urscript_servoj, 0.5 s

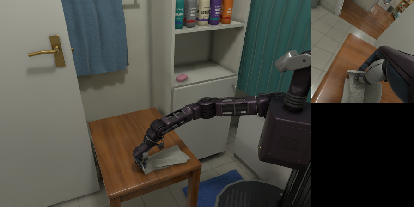R joints 80 -3 -89 52 -108 50 -151, 598 163 544, -11 9 -99, 84 55 -4, 0, tips 12 29 105, 14 42 105, 5 37 53, -9 36 47, -18 35 43. Torso joints 293. Camera 239 829 1299, 34 -80 -49, -92 -38 -2
servoj([1.3923, -0.0590, -1.5519, 0.9081, -1.8828, 0.8800, -2.6410])
rq_move(255)
set_thumb([0.012, 0.029, 0.105])
set_index([0.014, 0.042, 0.105])
set_middle([0.005, 0.037, 0.053])
set_ring([-0.009, 0.036, 0.047])
set_little([-0.018, 0.035, 0.043])
set_torso([0.293])

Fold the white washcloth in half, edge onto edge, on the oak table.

servoj([1.3881, -0.0731, -1.5745, 0.8913, -1.9016, 0.8784, -2.6572])
set_thumb([0.014, 0.045, 0.100])
set_index([0.017, 0.027, 0.098])
